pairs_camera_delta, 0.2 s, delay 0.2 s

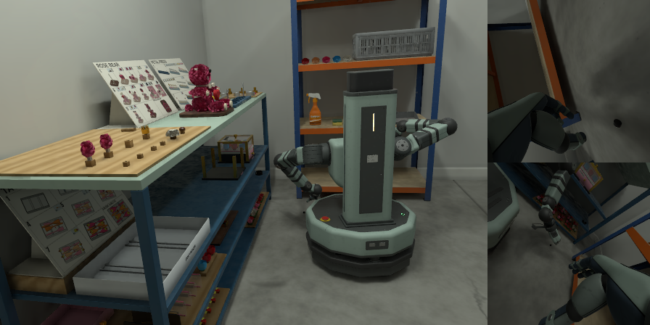R 784 5 2134, 7 96 28, -86 -9 50, 81, tips 12 -11 103, 18 89 104, 4 89 105, -11 90 102. L 430 244 2333, -46 54 71, -72 25 -65, 17, tips 13 -19 105, 13 -60 106, 6 -37 62, -8 -34 56. Base. Camera 1026, -7 -96 -28

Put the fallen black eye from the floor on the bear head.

R: position x=+0 y=-1 z=+0 grip=-1 thumb thumb_x=+0 thumb_y=+1 thumb_z=+1 index index_x=+0 index_y=-1 index_z=+0 middle middle_x=+0 middle_y=+0 middle_z=+0 ring ring_x=+0 ring_y=+0 ring_z=+0 | L: position x=-14 y=+41 z=+20 rotation rx=-1.4 ry=-0.5 rz=-1.3 thumb thumb_x=+0 thumb_y=+0 thumb_z=+0 index index_x=+0 index_y=+0 index_z=+0 middle middle_x=+0 middle_y=+0 middle_z=+0 ring ring_x=+0 ring_y=+0 ring_z=+0 | base forward=+0 left=+0 turn_left=+0.0
